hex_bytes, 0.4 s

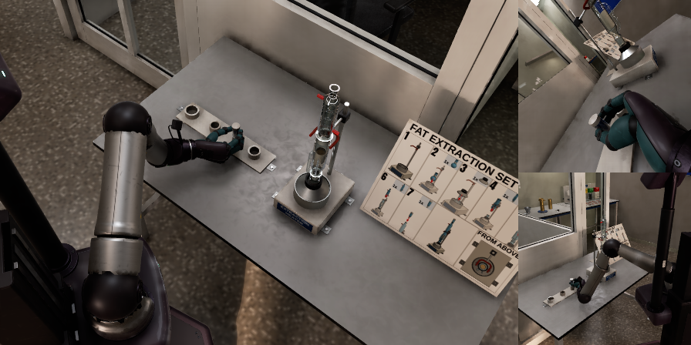R -29 1245 985, 56 21 80, 82 0 -57, 16, tips 15 30 124, 23 61 125, 6 61 125, -10 40 62, -21 40 55. Camera 1313, 3 83 56, 100 -3 0

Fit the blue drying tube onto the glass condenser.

8748057E2800800800FC980080080080080080080080080080280B7CB7F280A7DF
